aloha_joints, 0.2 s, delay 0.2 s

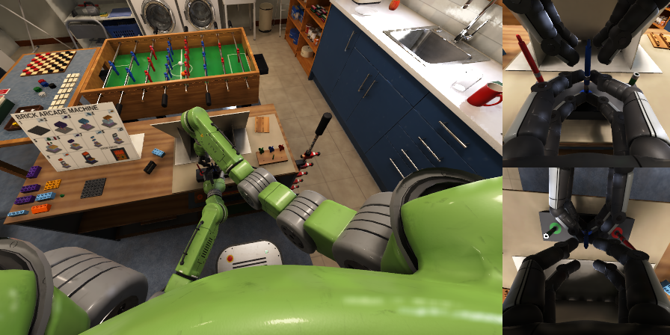R joints -34 33 16 57 129 136 66, 537 105 884, 0 0 -100, -12 99 0, 19, tips 18 -18 147, 18 17 147, -18 17 146, -18 -17 146. L joints -27 -29 18 95 109 36 -31, 513 104 830, 94 2 -34, 2 -100 0, 2, tips 18 10 146, 18 -9 146, -18 -5 147, -18 6 146. Torso joints 719. Base. Camera 98 -9 1549, 49 -8 -87, -16 -99 0
[-0.477, -0.507, 0.310, 1.656, 1.903, 0.627, -0.542, 0.02, 0.018, 0.010, 0.146, 0.018, -0.009, 0.146, -0.018, -0.005, 0.147, -0.018, 0.006, 0.146, -0.586, 0.581, 0.281, 1.001, 2.251, 2.370, 1.148, 0.15, 0.018, -0.018, 0.147, 0.018, 0.017, 0.147, -0.018, 0.017, 0.146, -0.018, -0.017, 0.146, 0.719, 0.000, 0.000, 0.000]

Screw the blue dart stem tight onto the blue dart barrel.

[-0.503, -0.540, 0.306, 1.692, 1.870, 0.652, -0.517, 0.07, 0.018, 0.015, 0.145, 0.018, -0.015, 0.145, -0.018, -0.013, 0.147, -0.018, 0.013, 0.146, -0.586, 0.581, 0.282, 1.001, 2.250, 2.371, 1.148, 0.15, 0.018, -0.018, 0.147, 0.018, 0.018, 0.147, -0.018, 0.018, 0.146, -0.018, -0.018, 0.146, 0.719, 0.000, 0.000, 0.000]
